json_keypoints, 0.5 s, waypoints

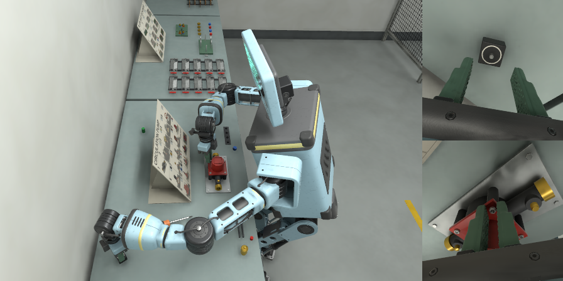R 369 10 70, -16 7 -98, -10 -99 -6, 13. L 550 573 64, -1 0 -100, -82 57 1, 50. Base. Camera 88 1047 1260, 18 -69 -70, -95 -30 4
{"right": {"points": [387.8, 1.8, 188.3, 370.4, 26.5, 71.0, 367.2, -6.1, 69.2]}, "left": {"points": [551.1, 572.9, 184.3, 521.8, 592.9, 64.5, 579.0, 553.0, 64.1]}, "base": [0.0, 0.0, 0.000]}

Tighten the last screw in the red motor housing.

{"right": {"points": [387.4, 1.9, 188.6, 355.1, 18.5, 73.1, 382.2, 2.0, 67.7]}, "left": {"points": [551.3, 572.9, 184.5, 522.0, 592.9, 64.7, 579.2, 553.1, 64.3]}, "base": [-0.1, 0.0, 0.000]}
